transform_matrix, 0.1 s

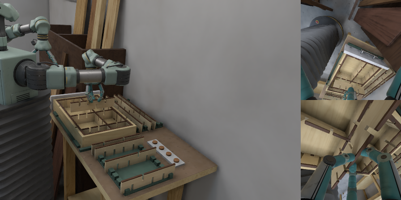R 402 -235 142, -12 -23 -97, -48 -83 26, 22, tips 0 2 142, 21 18 148, -21 18 147. L 423 170 265, 0 0 -100, 89 45 0, 142, tips 0 109 127, 95 -55 129, -95 -55 129. Base. Camera -713 -1085 715, 85 38 -37, 44 -89 11
right matrix: 0.866 -0.485 -0.121 0.402 -0.500 -0.835 -0.231 -0.235 0.010 0.261 -0.965 0.142; gripper: 0.022; thumb: 0.000 0.002 0.142; index: 0.021 0.018 0.148; middle: -0.021 0.018 0.147
left matrix: -0.448 0.894 0.001 0.423 0.894 0.448 -0.005 0.170 -0.004 -0.001 -1.000 0.265; gripper: 0.142; thumb: 0.000 0.109 0.127; index: 0.095 -0.055 0.129; middle: -0.095 -0.055 0.129
base: 0.000 0.000 0.000

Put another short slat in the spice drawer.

right matrix: 0.867 -0.485 -0.117 0.429 -0.499 -0.836 -0.227 -0.188 0.012 0.255 -0.967 0.142; gripper: 0.019; thumb: 0.000 0.020 0.127; index: 0.016 0.000 0.143; middle: -0.017 0.000 0.142
left matrix: -0.448 0.894 0.001 0.423 0.894 0.448 -0.005 0.171 -0.005 -0.002 -1.000 0.265; index: 0.096 -0.055 0.128; middle: -0.096 -0.055 0.128
base: 0.000 0.000 -0.001
